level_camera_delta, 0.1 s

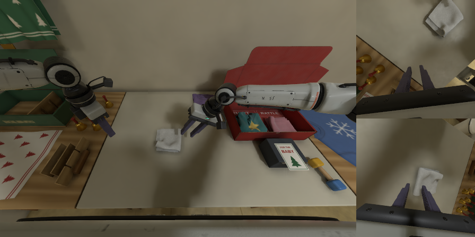R 46 479 312, -43 90 0, -90 -43 1, 41. L -287 410 277, 0 100 0, 76 0 -65, 28. Base. Head 0 50. Camera 552, 0 77 64, 100 0 0

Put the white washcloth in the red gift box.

R495503500 L500500500 B500500500 E500500
